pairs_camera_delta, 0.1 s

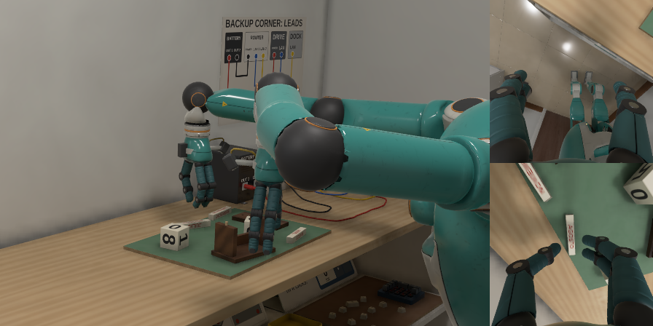R -115 82 1885, -4 98 21, 56 20 -80, 32, tips 0 -25 145, 12 24 146, -12 24 146. L 40 117 1377, -5 98 21, 20 -20 96, 126, tips 0 75 145, 12 -74 147, -12 -74 147. Camera 564, 5 -98 -21

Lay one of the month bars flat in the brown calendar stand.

R: position x=-4 y=+1 z=+0 rotation rx=+0.2 ry=-0.2 rz=+0.4 grip=+1 thumb thumb_x=+0 thumb_y=+0 thumb_z=+0 index index_x=+0 index_y=+0 index_z=+0 middle middle_x=+0 middle_y=+0 middle_z=+0
